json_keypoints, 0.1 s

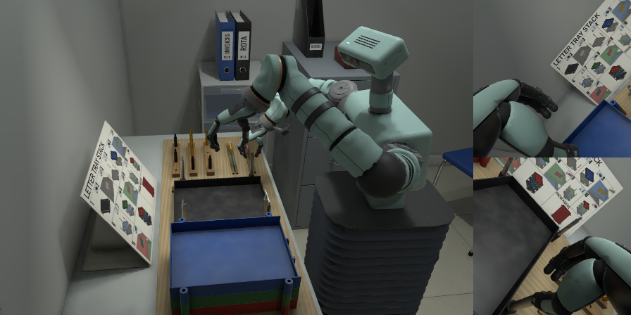R 417 -140 142, 1 0 -100, 100 7 1, 26, tips 13 21 104, 18 59 105, 4 60 105. L 516 264 418, 0 0 -100, -100 -1 0, 48, tips 13 -9 105, 18 -69 106, 3 -69 105. Base. Camera 564 1072 888, -7 -85 -53, -100 6 3
{"right": {"points": [415.3, -140.3, 262.3, 393.6, -141.6, 142.0, 439.8, -138.4, 142.6], "thumb": [12.8, 20.5, 104.0], "index": [17.8, 59.0, 105.0], "middle": [3.5, 59.8, 105.0]}, "left": {"points": [516.5, 264.5, 538.4, 482.4, 263.7, 418.4, 550.3, 264.3, 418.3], "thumb": [12.8, -8.6, 104.6], "index": [17.7, -69.1, 105.6], "middle": [3.5, -69.0, 105.3]}, "base": [0.0, 0.0, 0.000]}

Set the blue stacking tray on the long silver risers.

{"right": {"points": [416.0, -107.9, 284.8, 393.1, -109.4, 164.6, 441.4, -106.1, 165.1], "thumb": [12.8, 18.9, 104.0], "index": [17.7, 59.8, 105.0], "middle": [3.5, 60.5, 105.0]}, "left": {"points": [531.2, 274.9, 514.8, 501.7, 274.3, 394.9, 560.5, 274.8, 394.8], "thumb": [12.8, -10.6, 104.6], "index": [17.7, -68.1, 105.6], "middle": [3.5, -68.0, 105.3]}, "base": [0.0, 0.2, 0.000]}
